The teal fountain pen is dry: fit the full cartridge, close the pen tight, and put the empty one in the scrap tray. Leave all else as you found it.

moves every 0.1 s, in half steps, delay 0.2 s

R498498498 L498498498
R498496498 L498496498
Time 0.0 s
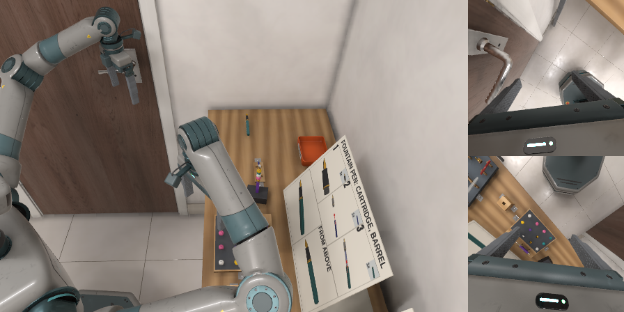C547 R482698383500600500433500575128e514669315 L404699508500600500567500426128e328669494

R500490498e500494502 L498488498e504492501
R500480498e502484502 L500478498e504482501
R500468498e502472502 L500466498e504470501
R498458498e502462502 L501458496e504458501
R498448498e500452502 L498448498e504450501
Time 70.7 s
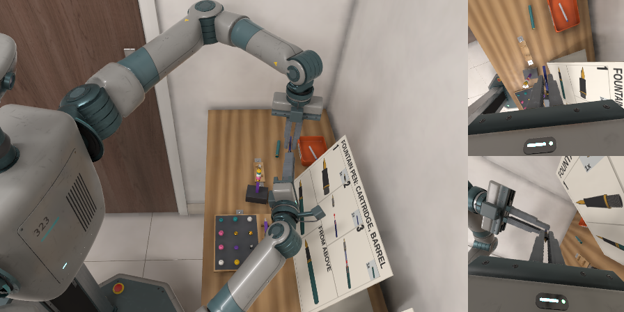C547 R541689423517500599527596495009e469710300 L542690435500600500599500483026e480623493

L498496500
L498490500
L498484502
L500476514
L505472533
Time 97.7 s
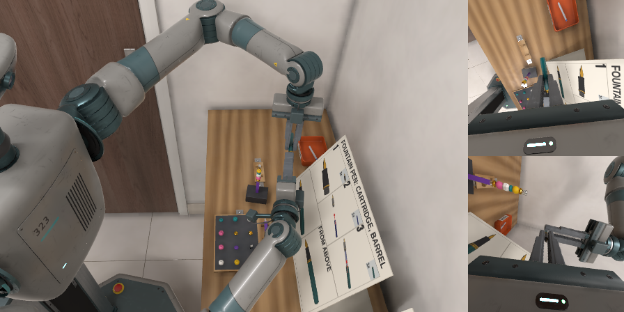C547 R541689423516501599510401499009e471708298 L542690433501600500599499484011e481622492

R503498496524502643500
R502498498524502643500
R500498498524502645500e509490495
R500498498524502645500
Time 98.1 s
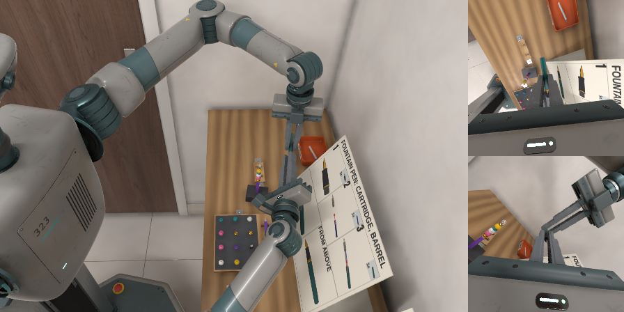C547 R541689423516501599580441488009e473707296 L542690433501600500599499484011e481622492

R500498498524502645500
R500498498523502637500e511488492
R500500498517502598500
R498500498510502554500
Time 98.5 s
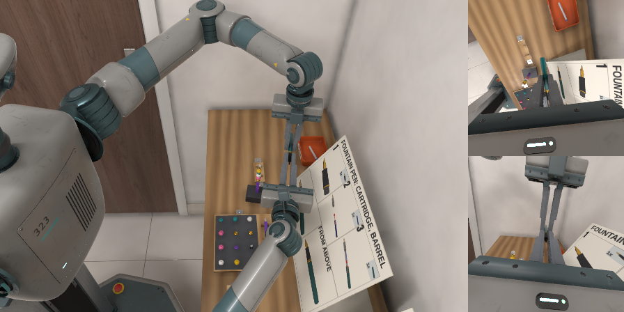C547 R541689423516501599597519484009e474705294 L542690433501600500599500484011e481622492

hold
R498498498
hold
hold
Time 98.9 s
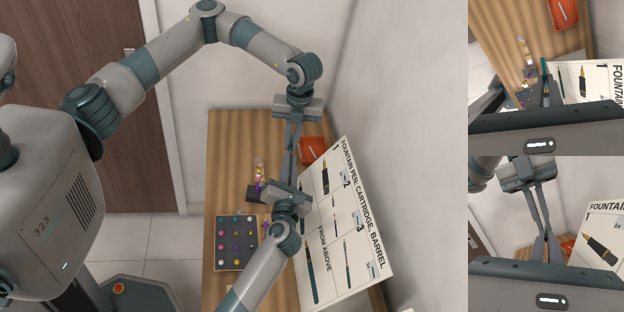C547 R541689423517501599589542485009e475705293 L542690433500600500599500483011e481622492

R498498498500500498514
R498498498500500490510
R498498498493500452500
R496498499486500409500
R496498499481500376500
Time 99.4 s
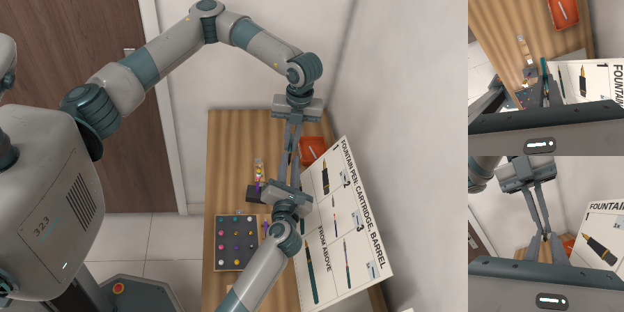C547 R541689423517500599590540485019e475705294 L542690433500600500599500483011e481622492

R498498500477500361500
R498498498478500357500e492508515
R498496498478500355500
R496498497478500355500
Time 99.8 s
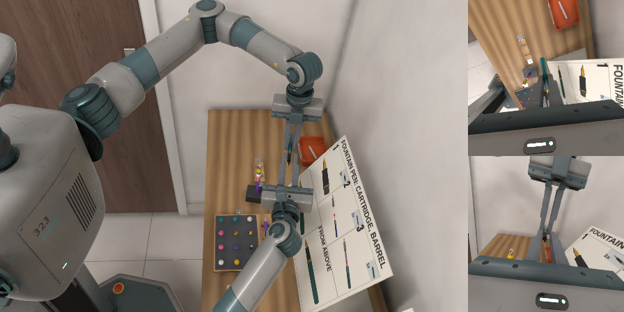C547 R541689423517500599595473484019e473707296 L542690433500600500599500483011e481622492

R496498499476500355500
R496498499476500355500
R498496498476500355500e499500508
R498498498478500355500
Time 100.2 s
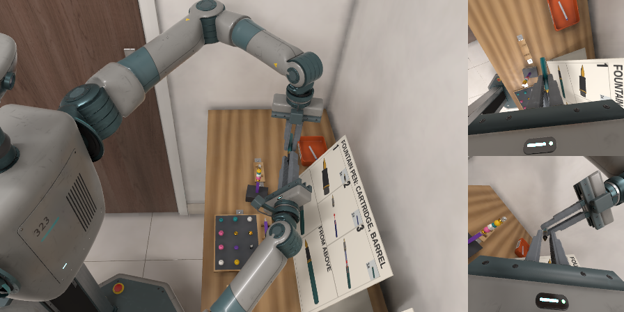C547 R541689423517500599544410493019e471708298 L542690433500600500599500483011e481622492

R498498498478500355500
R496498497478500357500
R496496497476502357500e499500504
R496496497476502355500
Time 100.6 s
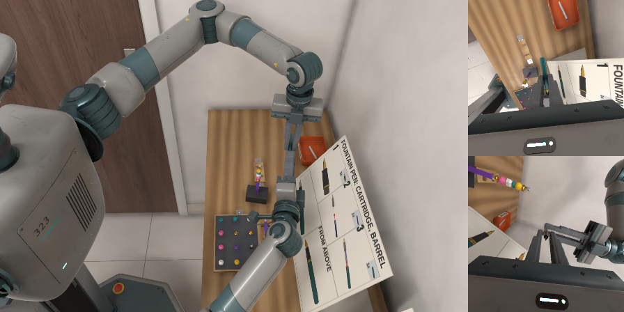C547 R541689423516500599464407506019e470709299 L542690433500600500599500483011e481622492

R498498498476500355500
R498498498478500355500
R498498500478500355500
R496498499478500355500e499498504
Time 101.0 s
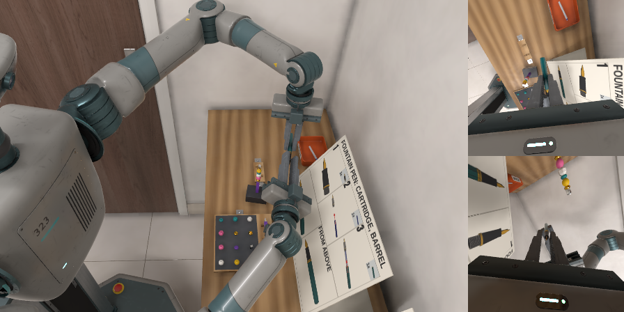C547 R541689423517500599408464516019e470709300 L542690433500600500599500483011e481622492

R496496499476502355500
R498496498476502355500
R496496497476500357500
R498498498476500357500
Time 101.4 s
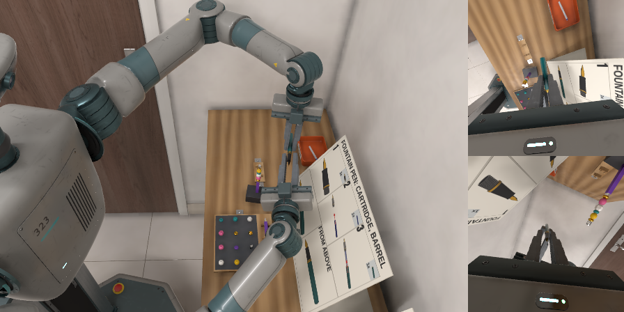C547 R541689423517500599412545515019e470710300 L542690433500600500599500483011e481622492

R496498499478500355500
R498496500478500355500
R496496499479500363481
R498496498485500402500e504496501
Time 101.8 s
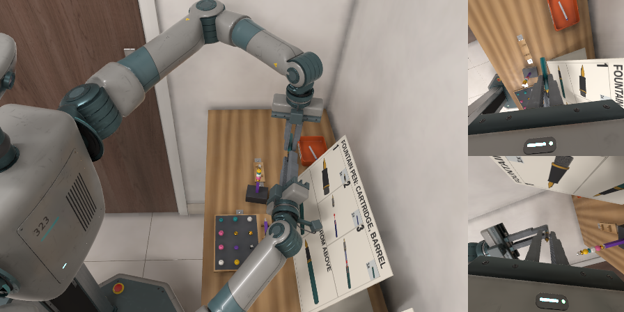C547 R541689423517500599474596504019e469710301 L542690433500600500599500483011e481622492

R496496497493500454500
R498496498504500525500
R498496498515500585500
R498496498521500623500
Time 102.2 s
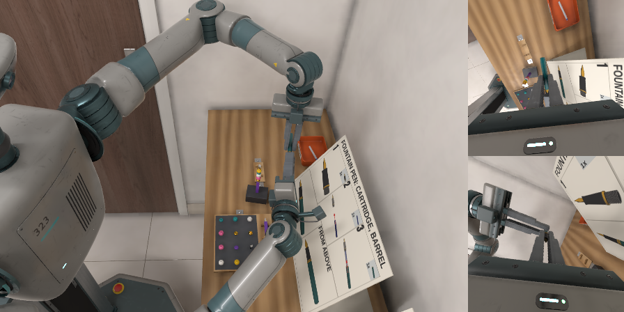C547 R541689423517501599523597496009e469710300 L542690433500600500599500483011e481622492

R496496499523500639500
R496496499522500641500e504496501
R496494499524500643500
R498494498524500643500
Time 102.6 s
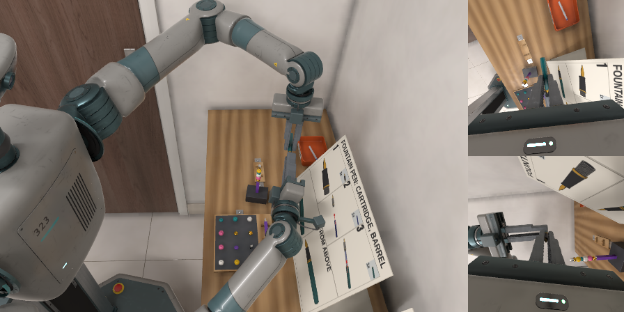C547 R541689423517501599458591506009e469710301 L542690433500600500599500483011e481622492

R498494498524500643500
R498494498524500643500e504496501
R498494498524500645500
R498494498526502646500
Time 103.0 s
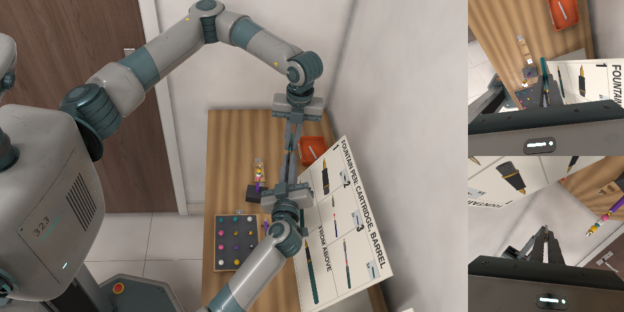C547 R541689423517501599406530515009e470710300 L542690433501600500599499484011e481622492

R498494498526502646500e504496501
R498494498526502644500
R500494498524500643500
R500494498524502643500
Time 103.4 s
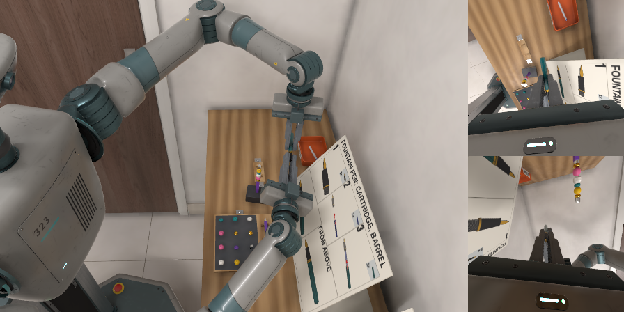C547 R541689423517501599415449515009e470709299 L542690433501600500599499484011e481622492

R503496496524502643500e506494499
R503496496526502644500
R503496496526502644500
R503496496524502645500
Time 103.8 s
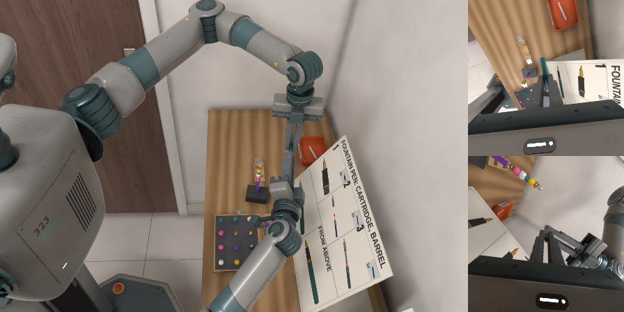C547 R541689424516501599480402505009e471708298 L542690433501600500599499484011e481622492

R503498496524502645500e507492495
R503498496524502645500
R501500496524502643500
R501498496524502643500
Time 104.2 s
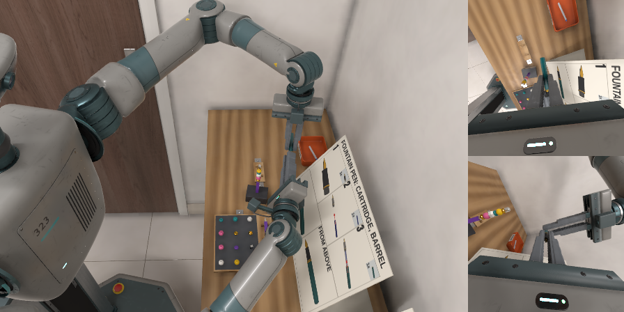C547 R541689424516501599558419491009e472707297 L542690433501600500599499484011e481622492

R501500496524502643500e509492493
R500500498524502645500
R500500498523502637500
R500500498517500600500
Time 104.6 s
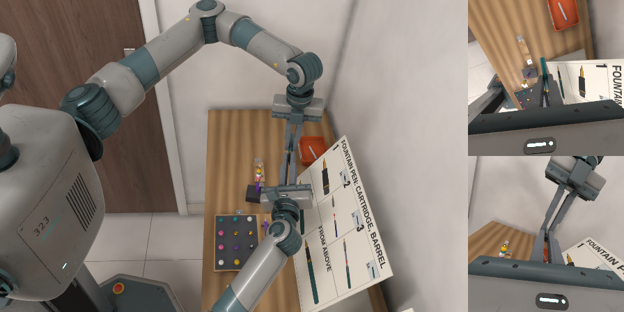C547 R541689424516501599598489484009e474706296 L542690433501600500599499484011e481622492

hold
R498498498
hold
hold
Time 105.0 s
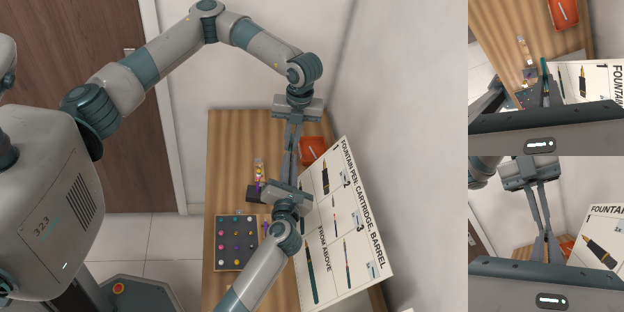C547 R541689424516500599590541485009e474705295 L542690433500600501599500484011e481622492

hold
R498498498500502498514
R498498498500502490510
R496498497493500452500
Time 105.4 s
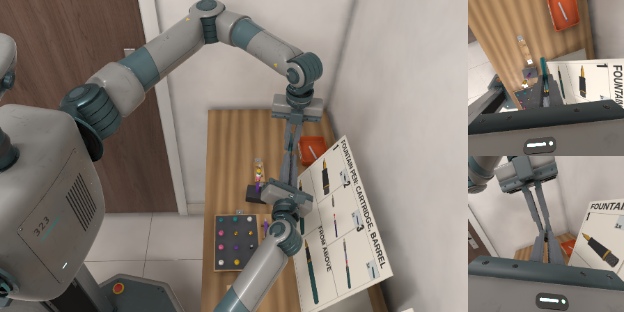C547 R541689424516500599589542485021e474705295 L542690433500600500599500483011e481622492

R496498497486500409500
R496498497481500376500e494508513
R496498499477500361500
R496496497478500357500
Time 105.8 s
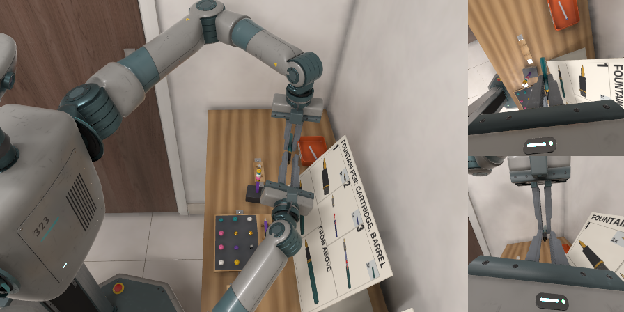C547 R541689423517500599599503483019e473706296 L542690433500600500599500483011e481622492

R498496498476500357500
R498496498478500357500
R496496499476500355500
R496498499476500355500
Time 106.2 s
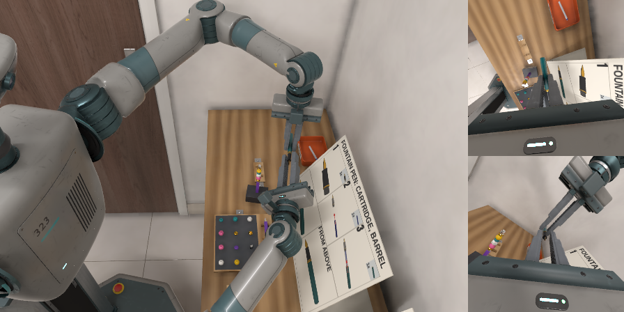C547 R541689423517500599569429488019e472708297 L542690433500600500599500483011e481622492

R496498497476500355500e497500508
R496498497476500355500
R498498498478500355500
R498498498478500355500
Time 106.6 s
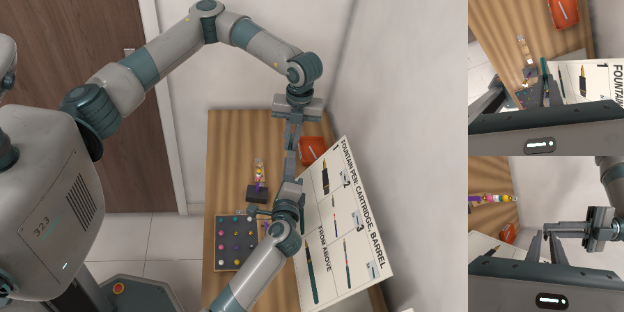C547 R541689423517500599494400501019e471709299 L542690433500600500599500483011e481622492

R498496498476500357500e499500506
R496498497476500357500
R496496497476500355500
R496498497478500355500
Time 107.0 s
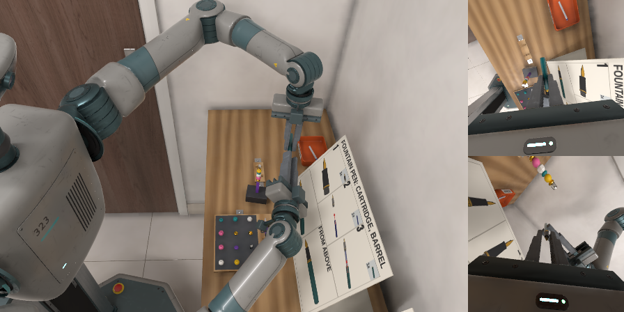C547 R541689423517500599423437513019e470709300 L542690433500600500599500483011e481622492

R496498499478500355500e499500506
R498498500478500355500
R498496500476502355500
R498496498476502355500
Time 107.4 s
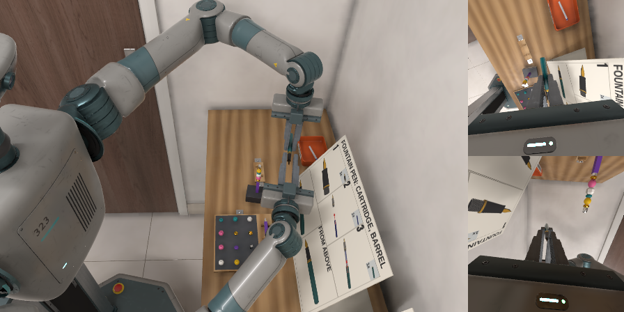C547 R541689423516500599403516516019e470710300 L542690433500600500599500483011e481622492

R496496497476502355500
R496496497478500357500
R496496497478500357500
R498498498478500357500e504496503
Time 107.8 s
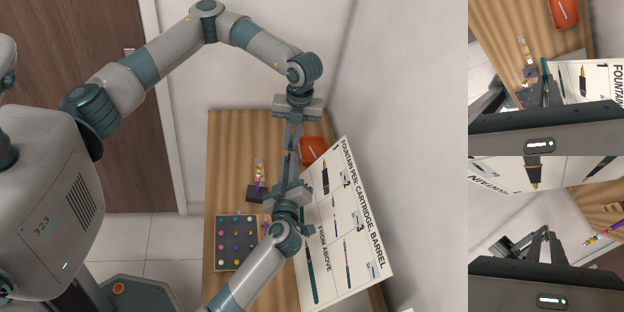C547 R541689423517500599446584509019e469710301 L542690433500600500599500483011e481622492

R498498498479500363481
R498498498483500400500
R496496497493500454500
R496496499504500525500
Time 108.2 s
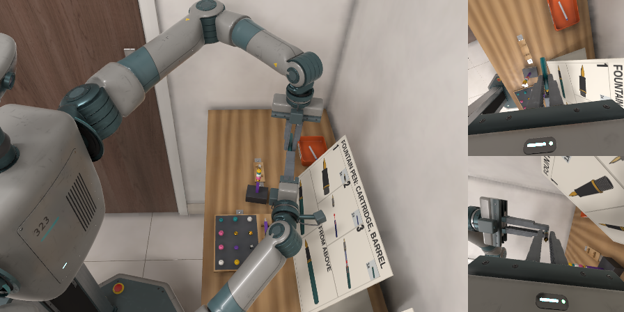C547 R541689423517500599518598497009e469710301 L542690433500600500599500483011e481622492

R496496499515500585500
R496496499521500623500
R496496499523500639500
R496496499524500641500e506494501
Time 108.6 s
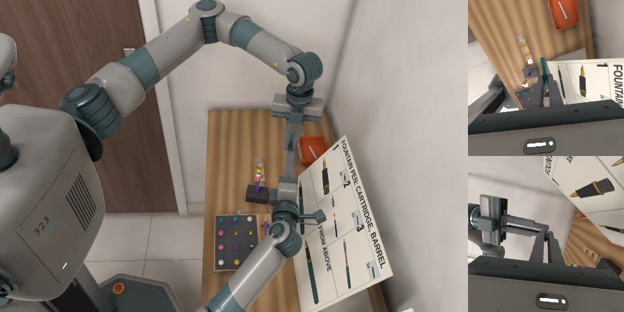C547 R541689423517500599487599502009e469710301 L542690433500600500599500483011e481622492

R496494499524500643500
R498494500524500643500
R498494498524500643500 L496500497
R498494498526500644500
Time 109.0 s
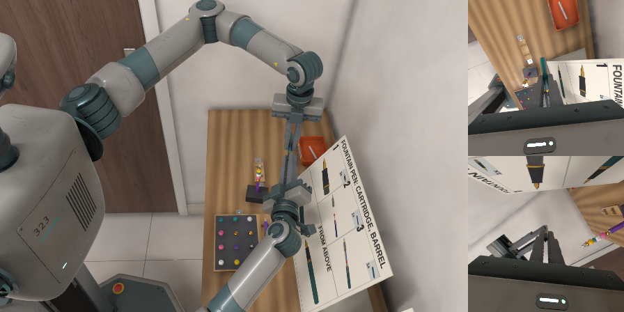C547 R541689423517501599420558513009e470709300 L542690433500600500599500483011e481622492

R498494500526500644500
R498494500526500646500e504496503
R500494498526500646500
R500494498524502643500
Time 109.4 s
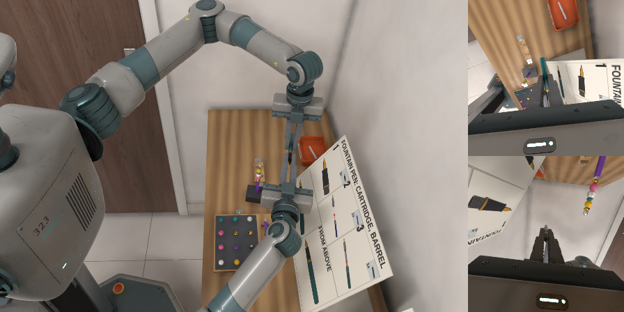C547 R541689423516501599404479516009e470709300 L542690433501600500599499484011e481622492

R500494498524502643500
R500494498524502643500
R503494496526502644500e504496501
R503496496526502646500
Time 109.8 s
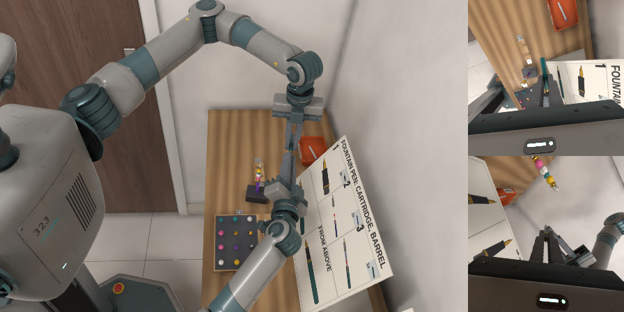C547 R541689424516501599451413509009e470709299 L542690433501600500599499484011e481622492

R503496496526502646500
R503498496524502645500
R503498496524502643500
R503498496524502643500e509494497
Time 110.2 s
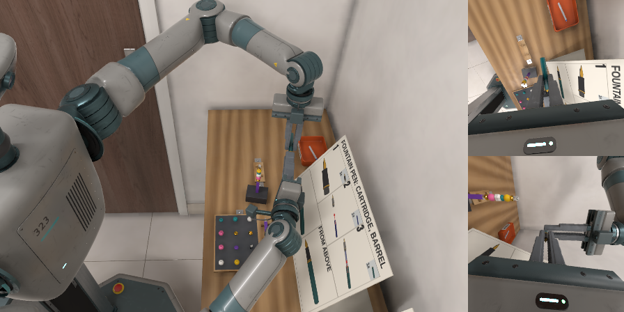C547 R541689424516501599531405496009e471708298 L542690433501600500599499484011e481622492

R503498496524502643500
R503498496524502645500
R503500496524502645500
R500500498524502645500e509490493
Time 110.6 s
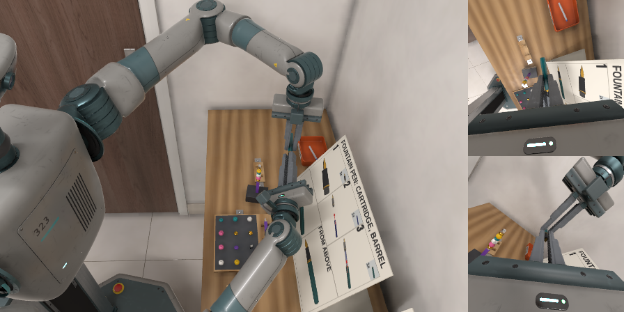C547 R541689424516501599590458486010e473707297 L542690433500600500599500484011e481622492

R500498500523502637500
R500498498517502600500
R500498498509500556500
hold
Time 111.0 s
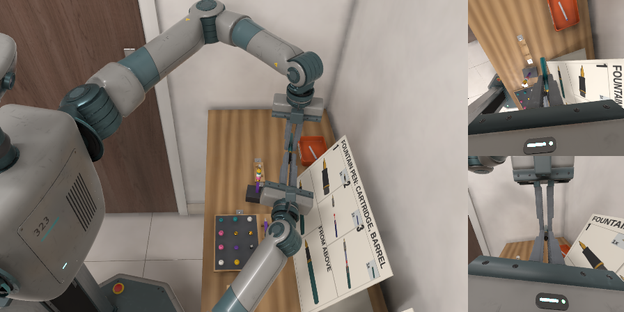C547 R541689424516500599595527484010e473706295 L542690433500600500599500484011e481622492

hold
hold
hold
R498500498500502500515
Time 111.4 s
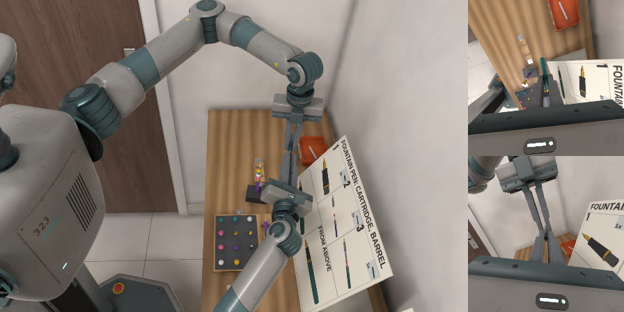C547 R541689424516500599589542485009e474706295 L542690433500600500599500484011e481622492

R498500498498502490510
R498500498491500452500
R498498498486500409500
R498498498481500378500
R496500497479500363500e492506513
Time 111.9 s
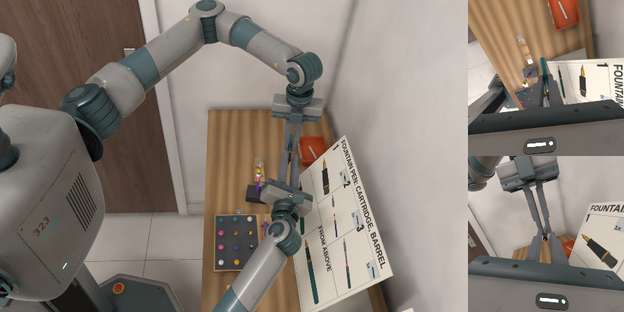C547 R541689424517500599594529484019e473706296 L542690433500600500599500483011e481622492

R498498498478500359500
R496498499478500357500
R496498499478500357500
R496498499479500365481
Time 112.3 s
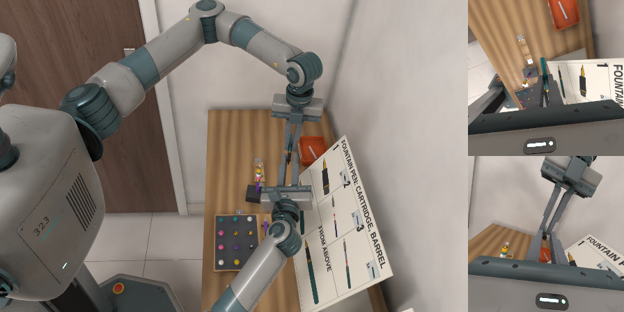C547 R541689423517500599588454485019e472707297 L542690433500600500599500483011e481622492

R498496498485500404500
R498494498493500454500
R498496498504502525500e507494497
R500496498513502583500
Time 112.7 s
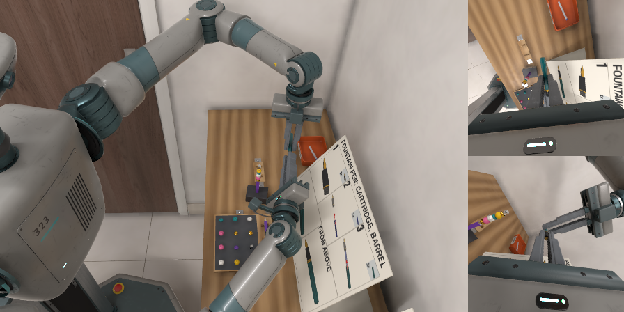C547 R541689424516500599539408494009e471708299 L542690433501600500599499483011e480622492

R500496498520502620500
R498496498523500637500
R498494498524500643500
R498494498524502643500e509492493
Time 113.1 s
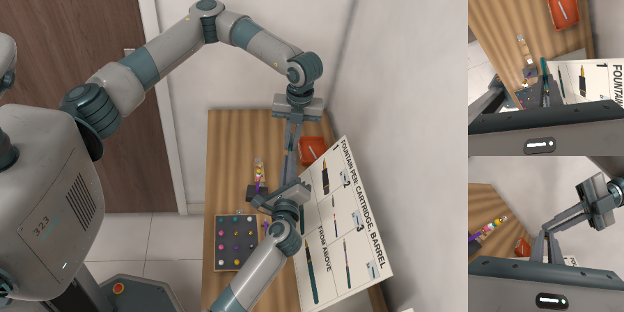C547 R541689424516501599574433488010e472707297 L542690433500600500599500483011e481622492

R498494498524502643500
R498494498523502637500
R500494498517502600500
hold
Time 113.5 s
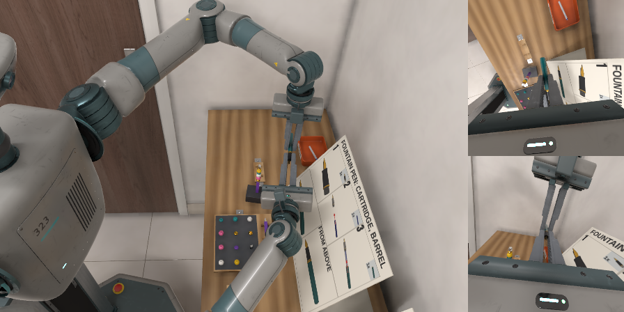C547 R541689424516501599598509484010e473706296 L542690433500600500599500484011e481622492

R500498498505500521500
hold
hold
hold
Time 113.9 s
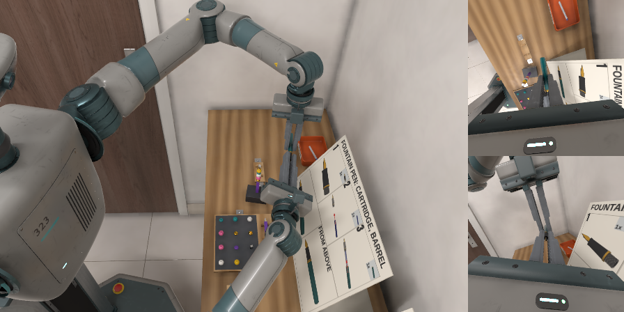C547 R541689424516500599590542485009e473706296 L542690433500600500599500484011e481622492

R498498498500502500516
hold
R498498498
hold
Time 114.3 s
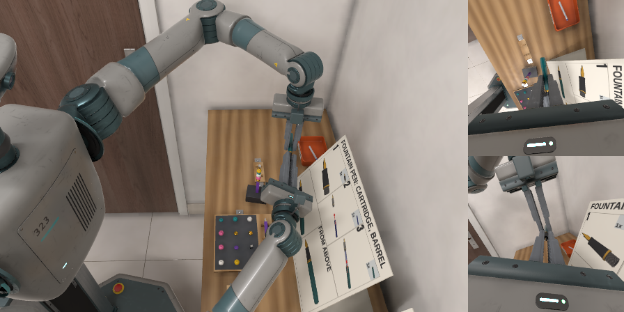C547 R541689424517500599589542485025e473706295 L542690433500600500599500483011e481622492

R497498493 L499496504
R496498487 L501496516
R494496477 L504498537
R489496464 L508498562
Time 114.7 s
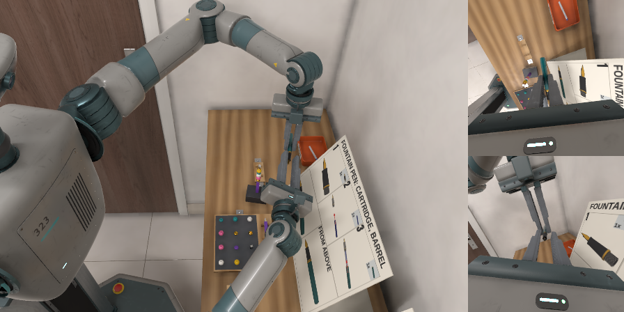C547 R541689423517500599589542485025e473706295 L542690434500600500599500483011e480622492

R489496454e498504459 L513498583
R488498448 L515498598
R489498452 L514506601
R490498460 L509520601
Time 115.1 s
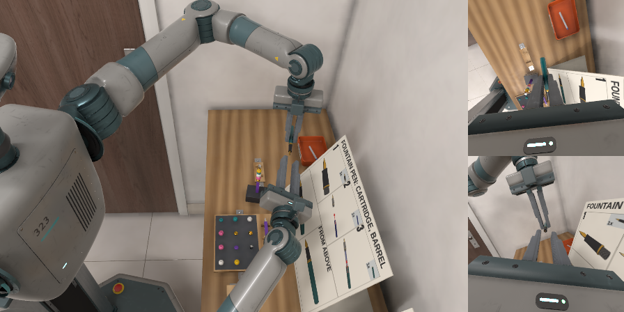C547 R540689417517500599589542484025e473707288 L544690446500600499599500483011e475624496

R492496472 L502542593
L493568586
L488588577
L485602569
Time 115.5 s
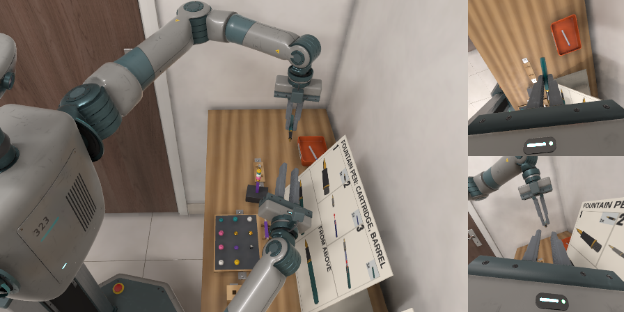C547 R539689411517500599589542484025e472708283 L546696461500600499599500483011e469628500

L484610560
L486614552e489524504
L487616545e497522504
L488620539e506520499
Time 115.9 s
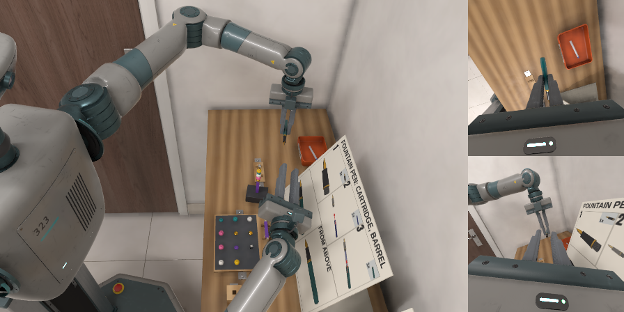C547 R539689411517500599589542484025e472708283 L544714472500600500599500483011e465633502

L489616531
L492606525
L493586517
L494566511
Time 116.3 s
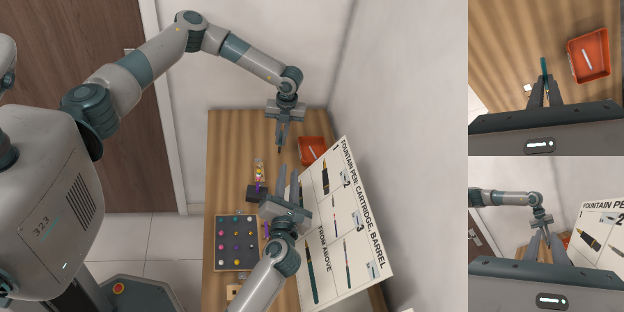C547 R539689411517500599589542485025e472708283 L542734478500600500599500483011e466636502

L495544505
L496528501
L498514498
hold
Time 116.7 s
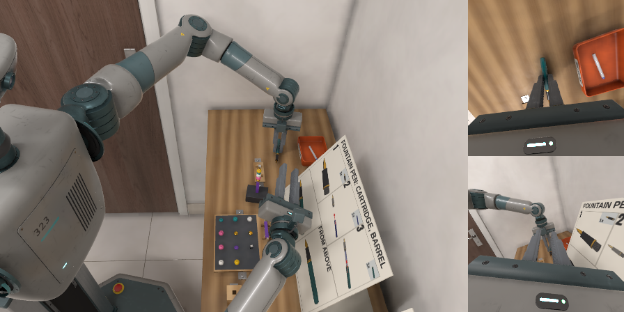C547 R539689411517500599589542485025e472708283 L542744480500600500599500483011e468639501

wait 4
R498498500
R498500500
hold
R498498498
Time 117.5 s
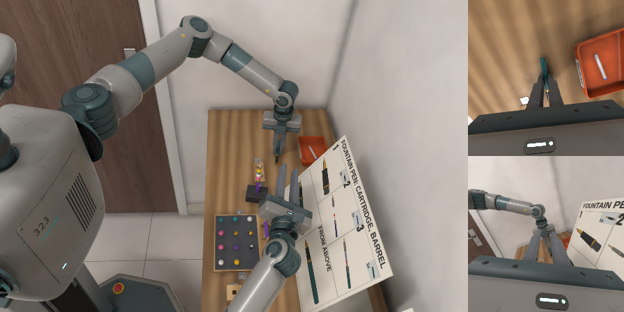C547 R539689411517500599589542485025e472708284 L542745480500600500599500483011e468639501

hold
hold
L498498500500500500521
hold
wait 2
